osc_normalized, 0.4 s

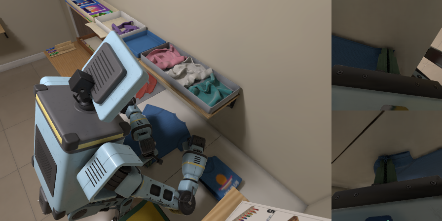R 533 -216 777, 18 37 -91, -91 42 -1, 3. L 272 -153 775, 0 -1 -100, -100 0 0, 3. Base. Camera 1 -578 1831, 44 49 -75, 77 -64 3

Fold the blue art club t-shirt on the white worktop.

[0.000, 0.029, 0.085, -0.097, -0.006, 0.000, 0.98, 0.002, 0.012, 0.061, -0.078, -0.003, -0.004, 0.98, 0.000, 0.000, 0.000]
